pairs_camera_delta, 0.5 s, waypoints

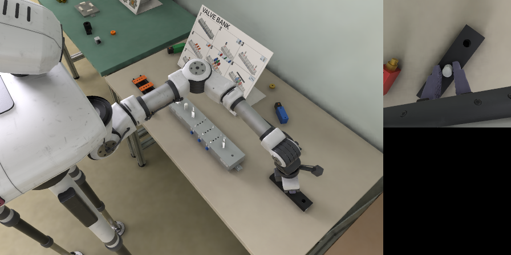R 345 203 969, 34 59 73, -8 80 -60, 21. Base. Camera 937, 0 -60 -80

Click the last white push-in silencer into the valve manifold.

position x=+0 y=-5 z=-7 grip=-21 | base forward=+0 left=+0 turn_left=+0.0
